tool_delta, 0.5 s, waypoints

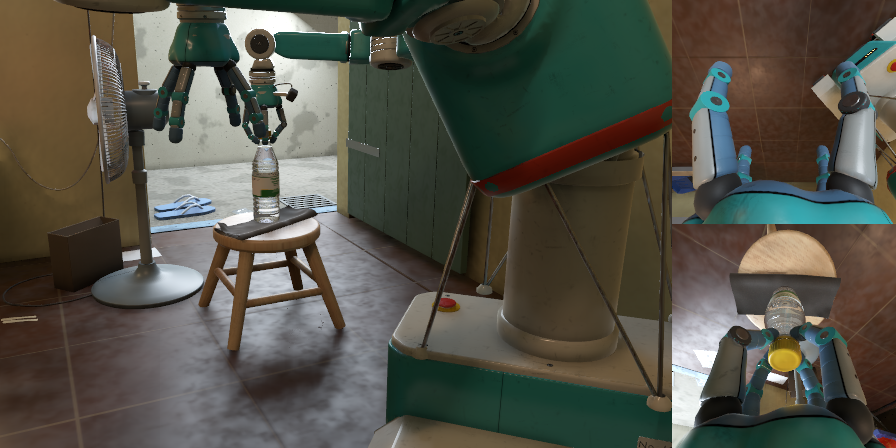R -165 226 1454, 1 100 1, -99 1 -16, 20, tips 0 -16 122, 18 0 122, 0 17 122, -15 0 121. L -163 108 806, 0 100 1, 33 -1 94, 126, tips 0 73 123, 73 0 123, 0 -73 123, -73 0 123. Camera 670, 0 28 96, 100 -1 0

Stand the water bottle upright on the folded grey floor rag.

R501500503500500500485t500523485i468499477m501469478r528500480 L500500500
